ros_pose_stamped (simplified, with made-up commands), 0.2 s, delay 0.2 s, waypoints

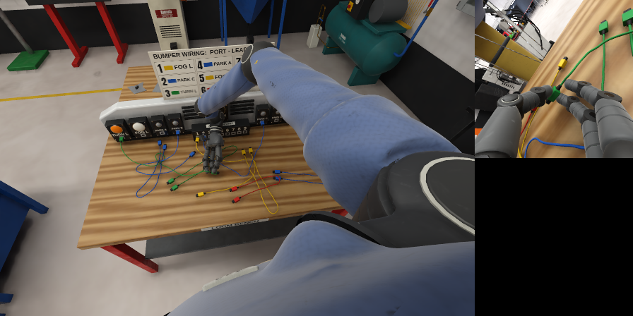R 666 -228 918, -74 49 -46, 64 30 -71, 13, tips 0 -13 177, 15 29 178, -15 15 179. Base. Head -30 53. Camera 123 -43 1752, 52 -31 -80, -51 -86 0
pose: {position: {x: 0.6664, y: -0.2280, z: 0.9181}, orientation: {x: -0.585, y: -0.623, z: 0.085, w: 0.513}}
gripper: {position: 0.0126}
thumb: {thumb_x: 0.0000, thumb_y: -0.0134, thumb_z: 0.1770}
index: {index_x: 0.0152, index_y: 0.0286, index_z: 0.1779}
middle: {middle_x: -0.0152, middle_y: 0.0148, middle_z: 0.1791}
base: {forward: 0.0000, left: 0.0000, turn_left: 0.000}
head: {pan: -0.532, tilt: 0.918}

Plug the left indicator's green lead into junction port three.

pose: {position: {x: 0.6595, y: -0.2265, z: 0.9123}, orientation: {x: -0.618, y: -0.648, z: 0.036, w: 0.443}}
gripper: {position: 0.0006}
thumb: {thumb_x: 0.0000, thumb_y: -0.0080, thumb_z: 0.1744}
index: {index_x: 0.0152, index_y: 0.0283, index_z: 0.1776}
middle: {middle_x: -0.0152, middle_y: 0.0063, middle_z: 0.1762}
